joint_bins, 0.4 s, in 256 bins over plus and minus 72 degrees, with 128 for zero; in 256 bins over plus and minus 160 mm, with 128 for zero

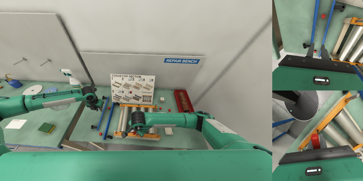R joints 42 21 -84 122 -135 100 136, 322 -8 1016, 0 1 -100, 67 74 1, 15. L joints 70 58 -98 113 69 -71 55, 485 289 1031, 1 -1 -100, -7 -100 1, 24. Torso joints 887. Base. Camera 133 2 1674, 65 -1 -76, -1 -100 0

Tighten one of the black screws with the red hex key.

137 128 122 130 134 125 105 0 128 128 128 128 128 128 128 55 129 128 128 128
